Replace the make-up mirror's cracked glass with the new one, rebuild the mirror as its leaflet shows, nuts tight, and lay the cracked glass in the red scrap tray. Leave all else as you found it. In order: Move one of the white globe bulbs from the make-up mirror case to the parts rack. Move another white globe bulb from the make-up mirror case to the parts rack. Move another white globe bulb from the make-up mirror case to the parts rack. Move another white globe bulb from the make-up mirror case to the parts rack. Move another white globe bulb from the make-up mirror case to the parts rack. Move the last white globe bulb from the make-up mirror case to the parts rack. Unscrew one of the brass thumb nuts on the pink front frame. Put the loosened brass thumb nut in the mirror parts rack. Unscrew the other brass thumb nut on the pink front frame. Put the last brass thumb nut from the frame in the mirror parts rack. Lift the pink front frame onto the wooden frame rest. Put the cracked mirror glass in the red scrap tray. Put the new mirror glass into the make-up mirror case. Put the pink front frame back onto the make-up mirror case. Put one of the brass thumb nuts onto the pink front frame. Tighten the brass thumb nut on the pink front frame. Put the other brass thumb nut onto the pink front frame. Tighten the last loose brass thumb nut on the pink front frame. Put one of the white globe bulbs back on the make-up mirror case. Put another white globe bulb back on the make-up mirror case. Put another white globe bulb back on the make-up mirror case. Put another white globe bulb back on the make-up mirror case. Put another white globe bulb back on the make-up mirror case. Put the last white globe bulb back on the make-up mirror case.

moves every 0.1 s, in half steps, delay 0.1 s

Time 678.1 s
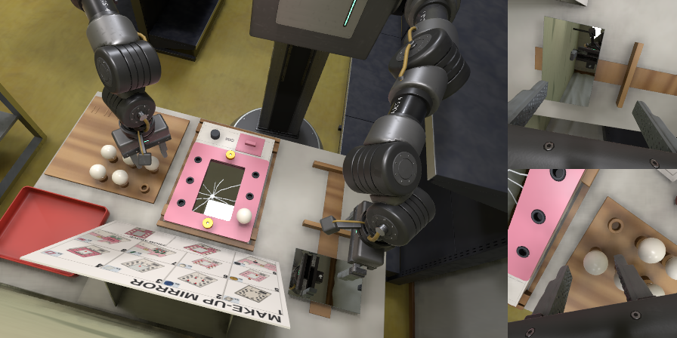C561 R455669346500600500415500448056e430581399 L565658292500600500527501596110e585589355

R582488456e563488450
R584498453
R584500453
R586500453
R584500453
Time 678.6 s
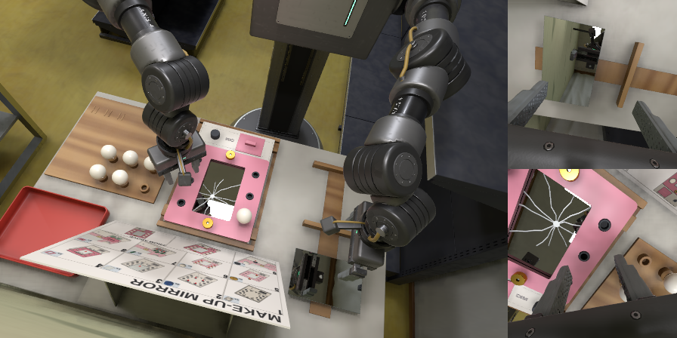C561 R478668334500600500415500448056e449580385 L565658292500600500527501596110e585589355

R584500453
R582500454e588504464
R582500454
R580498454
R579502456
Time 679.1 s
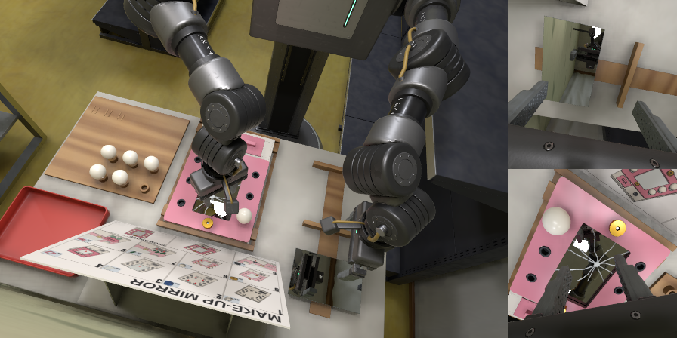C561 R500668321500600500415500448056e474583375 L565658292499600500527501596110e585589355

R566518463
R549534471
R525544482
R509548494
R500542500
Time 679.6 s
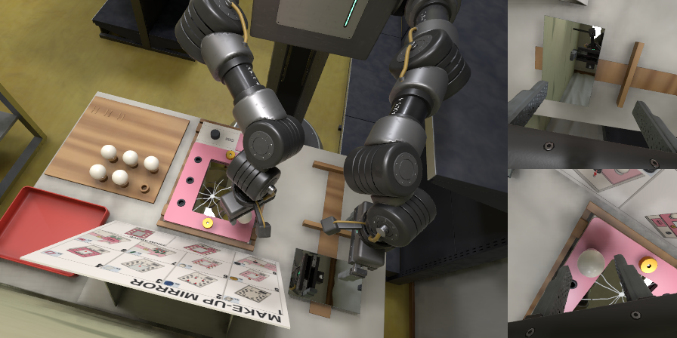C561 R511677315500600500415500448056e490592371 L565658292499600500527501596110e585589355

R500532500
R502518500
R502506500
hold
hold
R498500502500500500494
